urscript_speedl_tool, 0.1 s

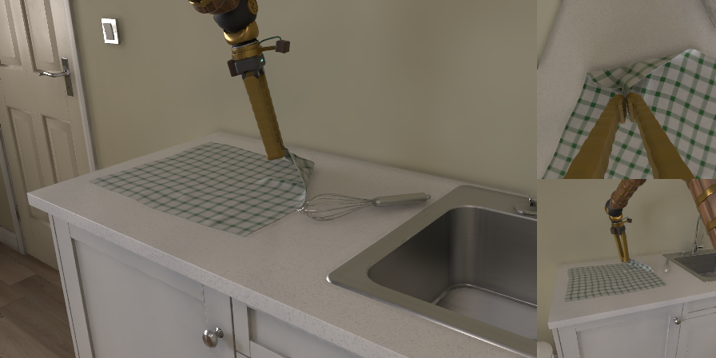R -3 395 1281, 23 97 -5, -23 0 -97, 1. Camera 1377, -2 34 94, 100 5 0

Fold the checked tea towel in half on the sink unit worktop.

speedl(in_tool([-0.185, 0.025, -0.045, -0.11, 0.28, 0.28]), a=5)
rq_move(255)
